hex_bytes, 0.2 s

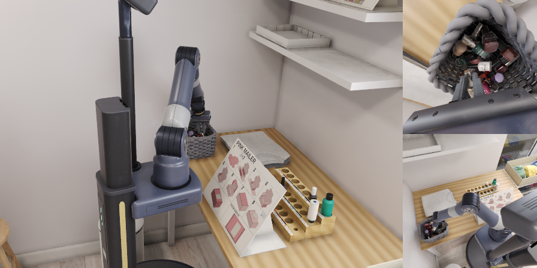R 42 909 1915, 17 96 24, -96 11 24, 15. Base. Camera 1034, 2 44 90, 100 -4 0

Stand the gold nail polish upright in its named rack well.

7E07836EF8448357B9E9D800800800
